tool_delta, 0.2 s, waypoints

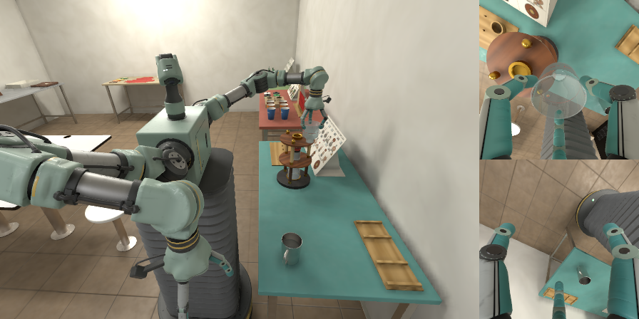R -117 491 291, 0 100 0, 7 0 100, 142, tips 0 -82 147, 71 41 147, -71 41 147. L 354 456 1108, 0 100 0, 82 0 -58, 76, tips 0 45 146, 40 -23 146, -41 -24 146. Base. Camera 867, -2 50 86, 100 4 0

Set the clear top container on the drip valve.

R500501500500500500500m500500500 L557409491500501500485t500485497i481511495m520512495 B500499500
